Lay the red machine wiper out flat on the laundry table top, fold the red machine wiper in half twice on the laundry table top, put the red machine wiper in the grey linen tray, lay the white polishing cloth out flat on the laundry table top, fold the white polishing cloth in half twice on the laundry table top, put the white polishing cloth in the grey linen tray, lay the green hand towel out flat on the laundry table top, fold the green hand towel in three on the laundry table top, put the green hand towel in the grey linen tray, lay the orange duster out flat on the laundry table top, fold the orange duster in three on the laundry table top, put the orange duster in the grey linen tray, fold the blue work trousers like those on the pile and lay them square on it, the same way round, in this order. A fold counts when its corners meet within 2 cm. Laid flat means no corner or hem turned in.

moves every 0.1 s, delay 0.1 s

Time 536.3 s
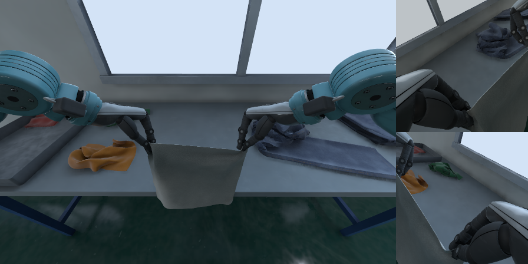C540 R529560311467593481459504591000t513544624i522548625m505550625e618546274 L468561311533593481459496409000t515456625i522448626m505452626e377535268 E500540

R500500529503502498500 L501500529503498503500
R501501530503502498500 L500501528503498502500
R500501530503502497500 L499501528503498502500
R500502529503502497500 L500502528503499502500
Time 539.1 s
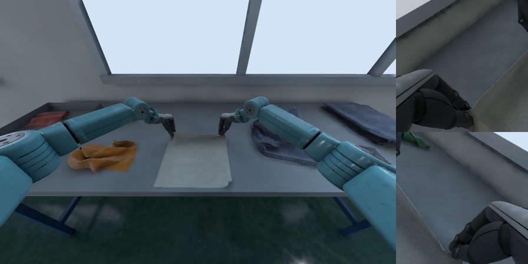C540 R529605374477597492469500595000t513544624i522548625m505550625e586562293 L468605373523597493469500405000t515456625i522448626m505452626e409553293 E500540

L500500500
R500502502498500499500 L500502502499500501500
R500505505496500498500 L500505504496500502500
R500508507494500498500 L501508506494500502500
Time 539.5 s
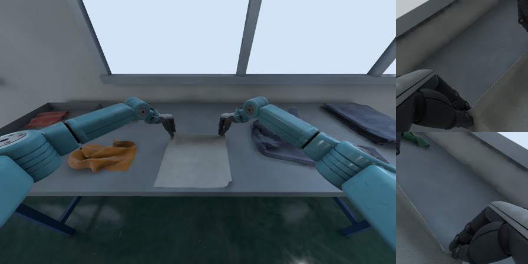C540 R529605375478597491469502595000t513544624i522548625m505550625e585562294 L468605373522597492469499405000t515456625i522448626m505452626e409553293 E500540

R500510508493501498500 L501509506493500502500
R499509508494501498500 L500510506493500502500
R499509507494500497500 L500510506493500502500
R500508505495500497500 L500509504495500502500
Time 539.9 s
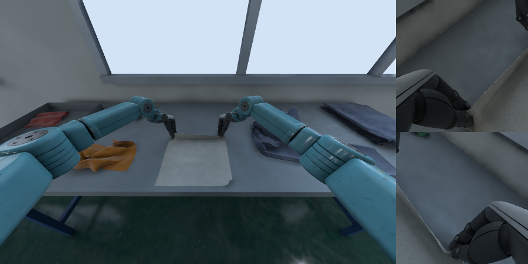C540 R529610378481596480469513594000t513545624i522549625m505550625e573559298 L468610375519596480469487406000t515456625i522448626m505452626e420554297 E500540

hold
hold
hold
R500501501500500500500
hold
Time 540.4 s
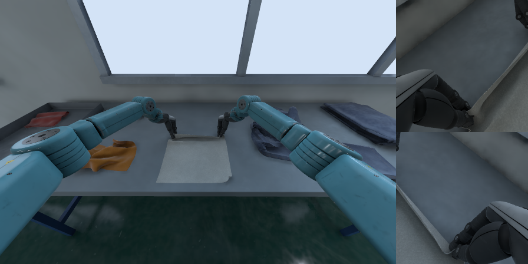C540 R529611378482596478470516594000t513545624i522549625m505550625e570558298 L468610376519596479470485406000t515456625i522448626m505452626e423554298 E500540

hold
R500500502503500501500i496481491m500491495 L500501503503500499500
R499500504506500502500t505521491i497486493m500493496 L501501505506500498500t503476490i497518492m500508495
R499500506508500503500t503504498i498500499m499502499 L501501505508500497500t501493496i498505497m499499498
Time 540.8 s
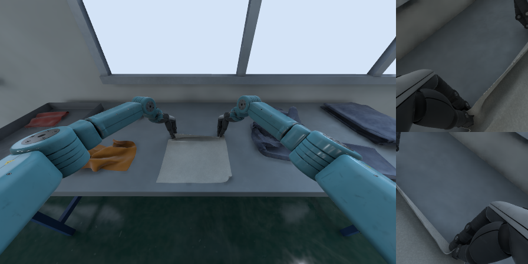C540 R529611379481596481469513594000t513544624i522549625m505550625e571559298 L468610377519596481469488406000t515456625i522448626m505452626e421554297 E500540

R498500506508500503500t502498500i499503500m499502500 L502501505509500497500t500499499i499503499m500498499
R498500506509500503500t503491500i499507499m499508500 L502501505509500497500t501506499i499497499m500492500
R499501506509500503500t503493501i499506500m500504501 L502500505509500497500t501504500i499500499m500495501
R500500505509500503500t503488501i499510499m500508500 L501499504509500497500t501510499i499494498m500489500
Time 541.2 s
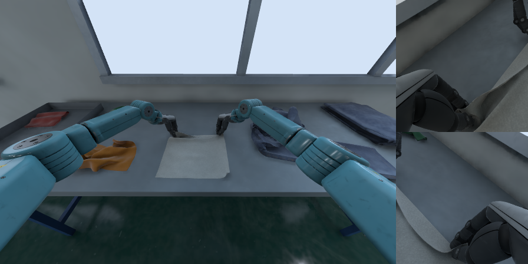C540 R528611381478597491469501595000t514542624i522553625m504554625e575562296 L469611379522597492469499405000t515458625i522446626m504449625e418556296 E500540

R500499504509500503500t501495500i500505500m500503500 L499499503509500497500t501506499i500496499m500496500
R499499503509500503500t500493500i500507500m500507500 L499500503509500497500t500507500i500493500m500494500e488502495
R499499503508500503500t499490500i500510501m500510500 L500500503508500497500t500509501i500490501m500491501
R499500501505500502500t499490500m500510500 L500499502505500498500t500511501i500488501m500488500
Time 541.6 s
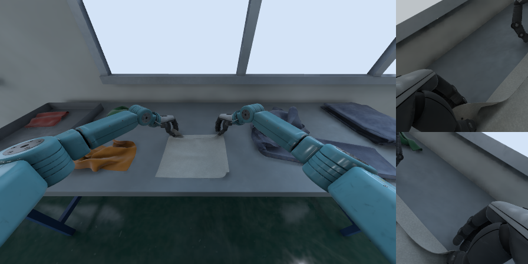C540 R527610384473596505469486594017t516531624i521563625m504562625e580566294 L469610381527596506470514406013t515467624i521440625m504440625e412558293 E500540

Ri500506500
L500500500
hold
hold
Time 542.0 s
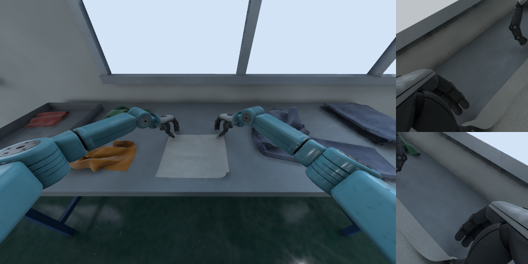C540 R527610384472596508469483594033t515523624i521571625m504571625e581567293 L469610381528596509470517406032t515477625i521429626m504429625e412558293 E500540

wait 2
R501500501t500501500 L499500502t500497500i500502500
Rt501506499i500497499m500498499 L498500503t500492499i500505499m500502500
R502500501t500502500i500499500m500498500 L498500503t500496500i500503500
R502500500t500504500i500497500m500495500 L498500502t500495500i500505500m500505500
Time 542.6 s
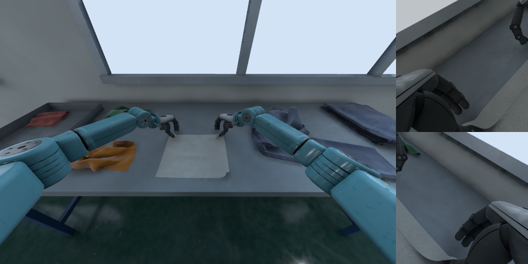C540 R527610384472596508469483594029t515525624i521569625m504570625e581566293 L469610382528596508470517406026t515472624i521432625m504430625e412558293 E500540

R502500499 L498500501i500504500m500505500
R501501498t500505500i500494500m500495500 L498500499t500496500i500506500m500505500
R501501498t500503500i500492500m500495500 L499500498t499496500i500505500m500505500
R501500497t500505500i500495500m500495500 L499500497t499496500i500505500m500505500
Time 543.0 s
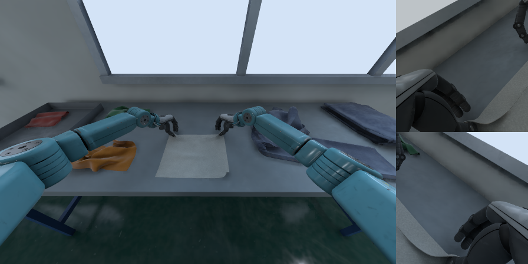C540 R528610384472596508469483594021t515529624i521565625m504564625e582567293 L468610382528596508470517406017t516468624i521438626m504436625e412558293 E500540

R501500497t500503500i500496500m500495500e505498499 Lt500496500i500504500m500505500
R501501497t500503500i500496500m500495500e505498499 L499500498t500495500i500506500m500505500
R501500498t500503500m500495500 L499500498t500495500i500506500m500505500
R501500498t500503500i500496500m500495500 L499500497t500495500i500506500m500505500
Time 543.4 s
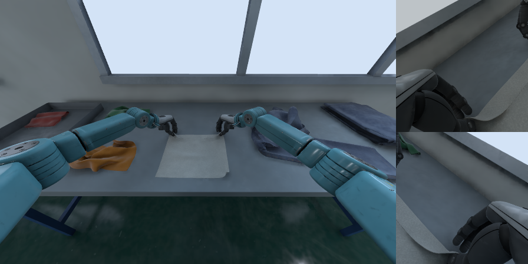C540 R529611383472596508469483594012t515533624i521560625m504559625e583566293 L468610381528596509470517406007t515464625i521443626m504441625e411558293 E500540

Rt500504500i500496500m500495500 Lt500495500i500506499m500505500
Rt500504500i500496500m500495500 L500500500t500494500i500507499m500505500
R500499504498500500500t500504500i500495500m500495500 L500499505498500501500t500493499m500505499
R500497508496500499500t499504500i500495500m500495500 L500497508497500501500t500497499m500506499
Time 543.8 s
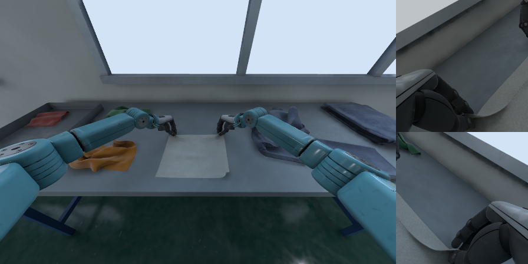C540 R529610382472596508469483594002t516537624i521555625m504552625e584566292 L468610381528596508470517406000t515461626i521447626m504447626e410558292 E500540

R500495511496500498500t499504500i500495500m500495500 L500495510496500501500t501491497i499507498m500502499
R501494511496500499500t500506500i500494499 L500496510496500501500t502480492i498513495m501505497
R501498510498500500500t500505499i500496499m500498499 L501499509t503469487i498519491m501508495
R501502509501500500500t501517494i499489495m501493496 L500503509501500500500t504466485i498522490m501509495
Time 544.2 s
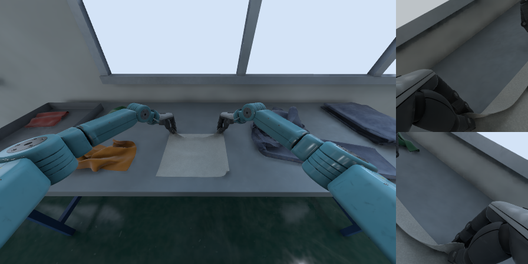C540 R529609387473596502469489594000t515537626i521552626m504549627e576562296 L468609385527596503469511405000t514461625i520449626m504450625e418557296 E500540

R500504509503500500500t502528488i498482492m501490494 L499504509502500500500
R500504510503500500500t503533485i497478490m501488493 L500504509503500500500
R500505509503500501500 L500504509504499499500
R499504508504501501500 L499504508504499499500
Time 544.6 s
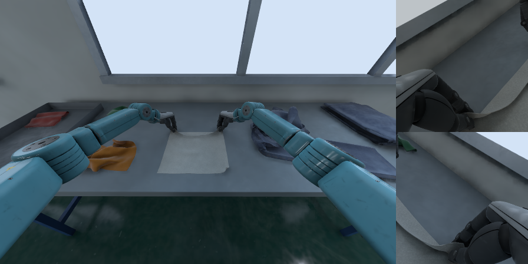C540 R529610391473596505469486594000t515538625i521551626m504547626e570562297 L468610388527596506469514406000t514460625i521449626m505450625e422559296 E500540

hold
R500502501501500500500
R501502500
hold
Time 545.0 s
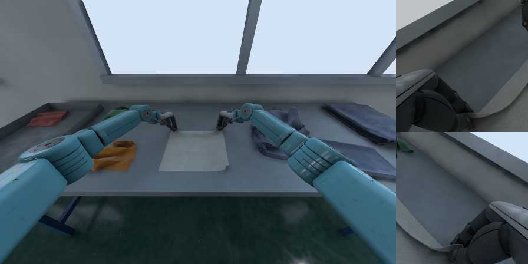C540 R529611392472596509469483594000t516538625i522551626m504547625e570562297 L467611390528596509470517406000t514460625i521449626m505450625e423559297 E500540

hold
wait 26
R500501499 B501500500
R500501498 L501500499 B502500500
R500502497 L501501497500501499500 B504500500
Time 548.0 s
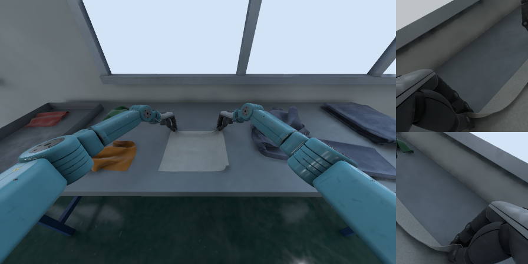C540 R529611392472596509469483594000t516538625i522551626m504547626e570563297 L467611390528596509470517406000t514460625i521449626m505450625e422559297 E500540

R500502495 L500500495 B505500500
R500501493 L499501494500500500500 B506500500
R500501492 L500500492 B507500500
R500501491 L500500491 B509500500
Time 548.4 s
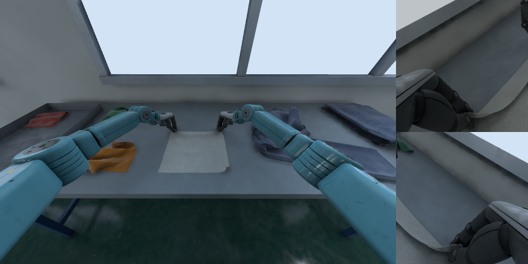C540 R529611390472596509469483594000t516538625i522551626m504547626e574564296 L468611388528596509470517406000t514460625i521449626m505450625e420560296 E500540

R500501490 L500500490 B510500500
R500502488 L500501489 B511500500
R500501487 L500501487e484496495 B512500500
R500501486 L500500486 B513500500
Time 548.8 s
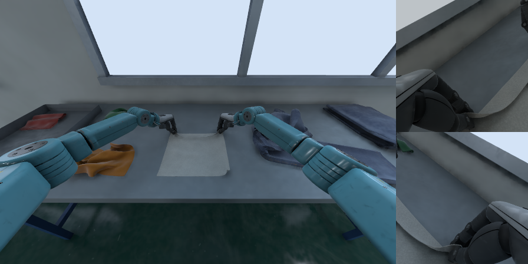C540 R529611385472596509469483594000t516538625i522551626m504547626e582567294 L468611383528596509470518406000t514460625i521449626m505450625e412559294 E500540

R500501486e517502493 L499500486 B514500500
R500501485e516501493 L500500485 B515500500
R500501484e515502492 L500500484 B515500499
R500501483e515503492 L500501483 B516500499
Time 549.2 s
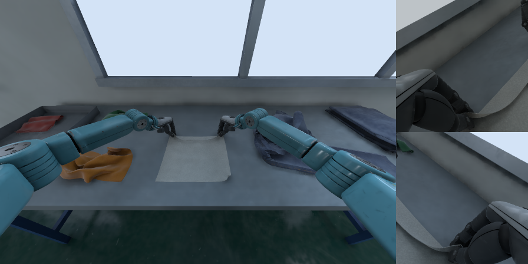C540 R529611380472596509469483594000t516538625i522551626m504547626e587567291 L467611378528596509470518406000t514460625i521449626m505450625e407558291 E500540

R500501483 L500500483 B516500500
R500502484 L500501483 B516500500
R500501483 L500500483 B517500500
R500501482 L500500483 B517500500
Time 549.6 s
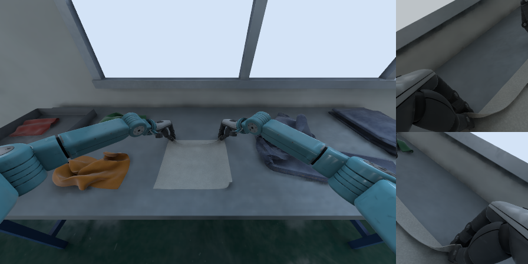C540 R529611372472596509469483594000t516538625i522551626m504547626e595569288 L467611370528596509470518406000t514460625i521449626m505450625e400558288 E500540

R500501483 L500501483 B516500500
R500501484 L500501483 B516500500
R500501484 L500500483 B516500500
R500501485 L501500485 B515500500
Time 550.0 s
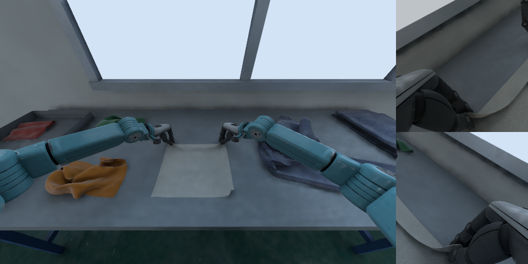C540 R529611365472596509469483594000t516538625i522551626m504547626e599570284 L467611363528596509470518406000t514460625i521449626m505450625e395559285 E500540

R500501485 L500500485 B514500500
R500501485 L500500485 B514500500
R500501486 L500501487 B513500500
R500501488 L500501488e494498495 B512500499
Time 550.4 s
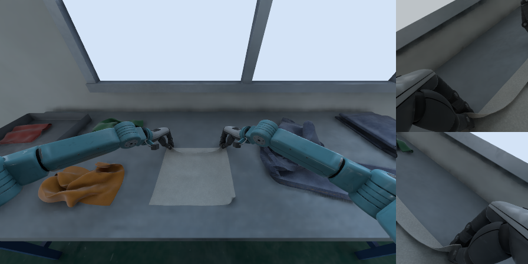C540 R529611359472596509470483594000t516538625i522551626m504547626e602571281 L467611357528596509470518406000t514460625i521449626m505450625e393560281 E500540

R500501489 L500500488 B511500499
R500501490 L500500490 B510500500
R500501491 L500501491 B509500500
R500501492 L500500492 B508500500
